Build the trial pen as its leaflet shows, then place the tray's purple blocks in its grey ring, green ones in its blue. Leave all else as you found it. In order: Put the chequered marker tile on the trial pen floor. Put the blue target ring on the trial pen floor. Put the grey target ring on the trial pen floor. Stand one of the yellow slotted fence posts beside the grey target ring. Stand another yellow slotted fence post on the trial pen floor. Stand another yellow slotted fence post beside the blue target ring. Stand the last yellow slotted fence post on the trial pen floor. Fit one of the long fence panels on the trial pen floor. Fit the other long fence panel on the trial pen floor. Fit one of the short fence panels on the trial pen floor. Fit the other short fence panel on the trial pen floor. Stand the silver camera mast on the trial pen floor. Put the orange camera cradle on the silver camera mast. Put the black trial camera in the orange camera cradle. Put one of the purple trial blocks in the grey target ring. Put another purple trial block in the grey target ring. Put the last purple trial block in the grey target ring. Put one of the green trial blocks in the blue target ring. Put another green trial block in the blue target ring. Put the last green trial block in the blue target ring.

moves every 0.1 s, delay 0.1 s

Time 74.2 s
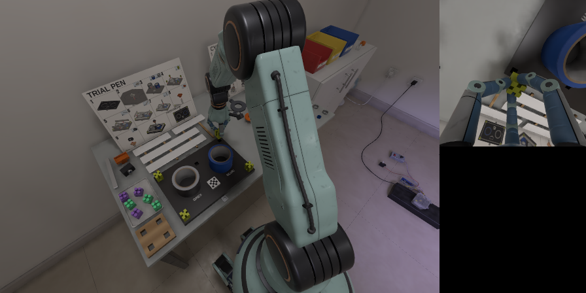C553 R499656387503600501423503437017t500489644i518507646m483508646e515533327

R500509500
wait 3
Rt500504498
hold
hold
R500501500500501501500
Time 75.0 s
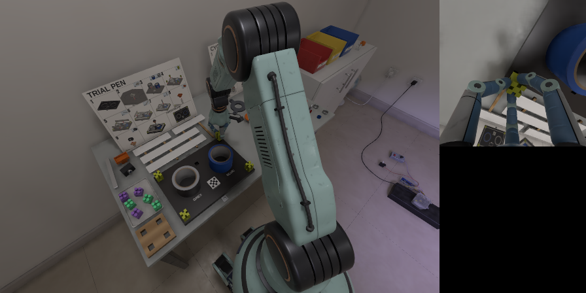C553 R499658387503600501423503437017t500488644i518507646m483508646e515534328

R501503500499501501500m517497492
R501503500499501501500
R500502501499501501500
R500502500i481496491
R501503500
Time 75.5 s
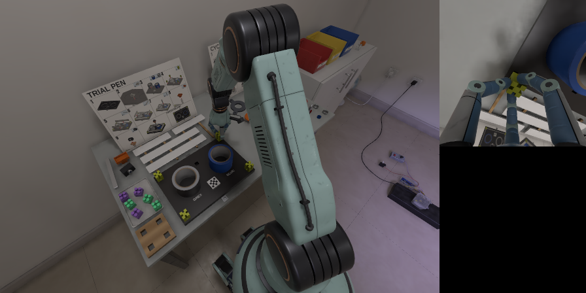C553 R500659387502600500422501438017t500489644i517507646m483508646e515535329

R501503500
R500504500
R500505500
R500506500
R500507500t500503499
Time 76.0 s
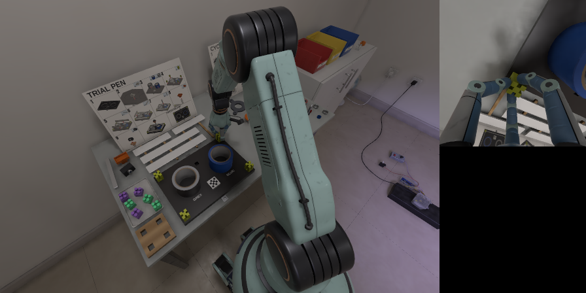C553 R500662387502600500422501438017t500489644i517507646m482508646e515537330

R500507500
R500505500
hold
hold
R500501500
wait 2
Rt500502499i490498496m509498496
Rt500501500i499500500m501500500
Rt500498500i502501500m498501500
Rt500495500i503502500m497502500
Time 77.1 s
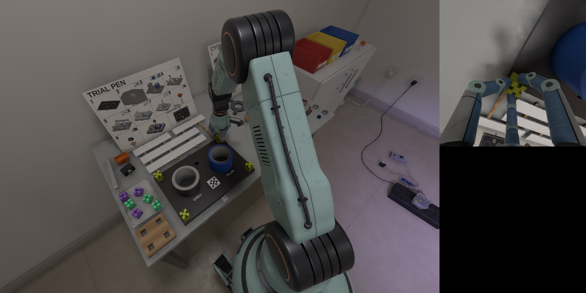C553 R500664387501600500422501438019t500488644i519507646m481508646e514538331

Rt500489501i506505500m494505500
Rt500488502i506506500m494506500
Ri503504501m497504501
Ri500502500m500501500
hold
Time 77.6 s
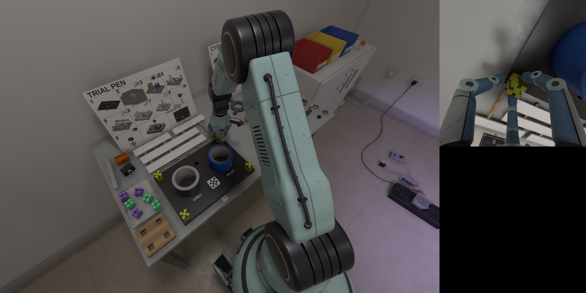C553 R500664387502600500422501438037t500474646i523513646m476513646e514538331

Rt500499501m501500500
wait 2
R500492500t500487500i510506500m490506500
R500484500t500484500i513508500m487508500
R499477499500501500500
R497475499500503500500
R493481499500507500500m498501500
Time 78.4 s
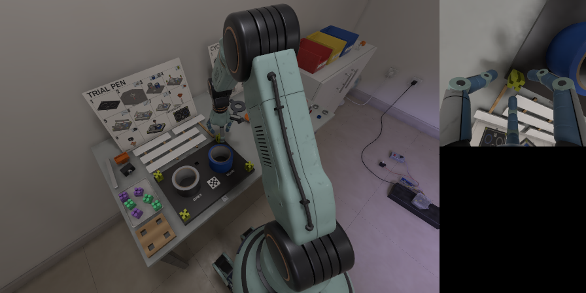C553 R499656387501600500421501439065t500459647i535520646m465520646e515533327

R489491498500511500500
R485498497500515500500
R483501496500517500500
R482503496500518500500
R481503496500518500500
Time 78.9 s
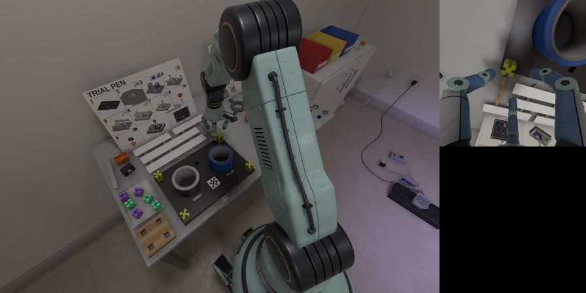C553 R492653386502600500408501461068t500458647i536521646m464521646e512533325

R482502496500518501500
R482502496500518501500
R482502496500518500500
R482502496500518500500
R482502496501518501500
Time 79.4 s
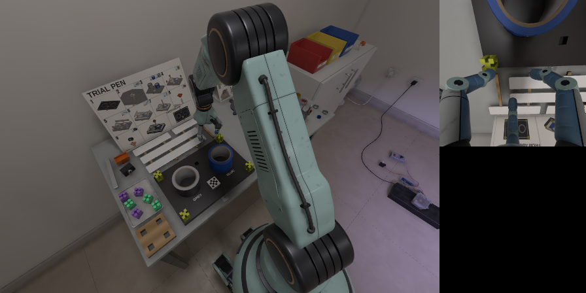C553 R482654383501600500400501494068t500458647i536521646m464521646e508535325

R482503496501518501500
R482503496500518500500
R482502497500518500500
R482502496500518501500
R482502496500518501500
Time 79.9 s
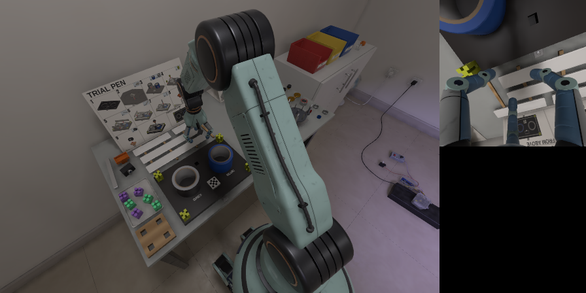C553 R472655381501600500404501529068t500458647i536521646m464521646e503537324

R482502496500518500500
R482502496500518500500
R482502496500518501500
R482502496500518501500
R483502497500517500500
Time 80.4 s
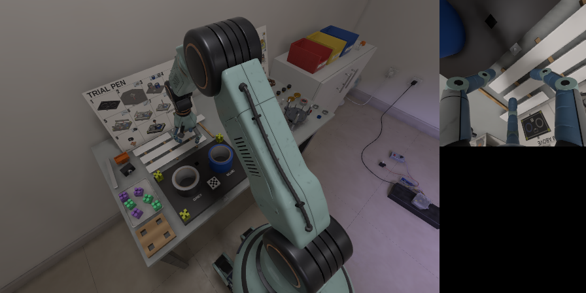C553 R463657379500600500420500559068t500458647i536521646m464521646e499539324

R484503497500516500500
R487508497500513500500
R491513498501509501500
R495515499501505501500
R498514499500502500500
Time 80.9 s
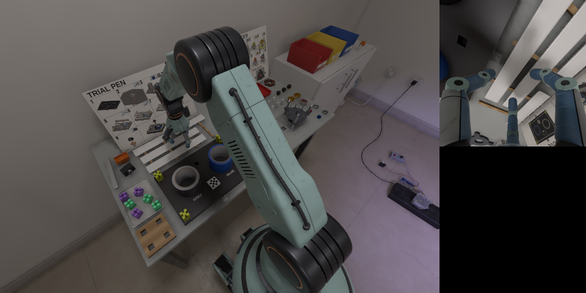C553 R456661378500600500436500577068t500458647i536521646m464521646e495543325

R499508500
hold
hold
R501500500
hold
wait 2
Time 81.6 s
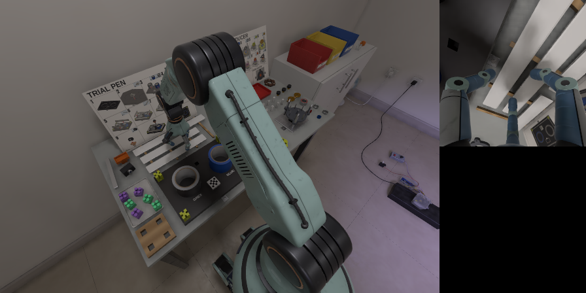C553 R455664378500600500437500577068t500458647i536521646m464521646e494544326

R500509500
R500518501
R500521501
R500518500
R500510500
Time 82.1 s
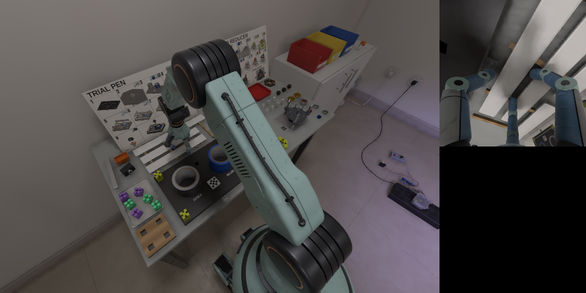C553 R456672378500600500437500577068t500458647i536521646m464521646e492549328

R500504500
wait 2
Rt500512500i490494500m510494500
hold
Rt500513500i490494500m510494500
Rt500502499i499498500m501499500
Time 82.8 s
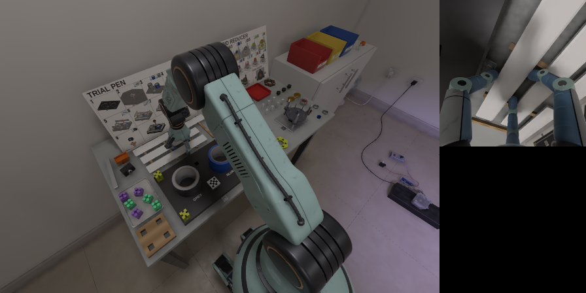C553 R456672378500600500437500577055t500464648i531519647m470518647e492550328

Rt500506498i496496498m504496498
Rt500509496i492493496m508493496
Rt500512496i490492496m510492496
hold
Ri493492498m507492498
Rt500510497i496492498m504492498
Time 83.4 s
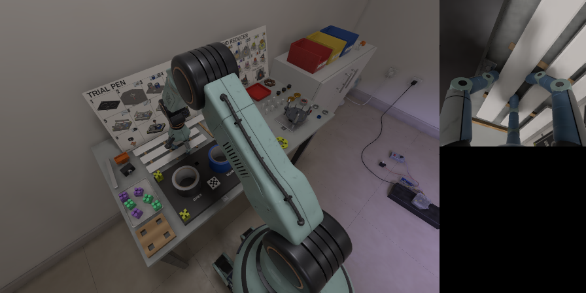C553 R456673378500600500437500577049t500465647i526518645m475518645e492550328

hold
Ri497491498m503491498
hold
R500496500
R501488500
R503478498t500512497i498492498m503491498
R506467494
